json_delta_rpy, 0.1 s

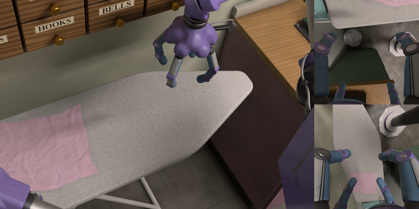R 370 -391 1205, 3 0 -100, 46 89 1, 105, tips 0 -68 179, 56 0 179, 0 56 179, -56 0 179. L 762 63 1087, 0 0 -100, -38 -92 0, 195, tips 0 110 179, 110 0 179, 0 -110 179, -110 0 179. Camera 521 398 2136, -7 -58 -81, -100 -1 9

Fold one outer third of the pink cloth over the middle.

{"right": {"position": {"x": 3.7, "y": -0.1, "z": -2.7}, "rotation": {"roll": 0.3, "pitch": -0.6, "yaw": -0.3}, "grip": 0.42, "thumb": {"thumb_x": 0.0, "thumb_y": 3.5, "thumb_z": 0.0}, "index": {"index_x": -3.7, "index_y": 0.0, "index_z": 0.0}, "middle": {"middle_x": 0.0, "middle_y": -3.7, "middle_z": 0.0}, "ring": {"ring_x": 3.7, "ring_y": 0.0, "ring_z": 0.0}}, "left": {"position": {"x": 0.0, "y": 0.1, "z": 0.0}}}
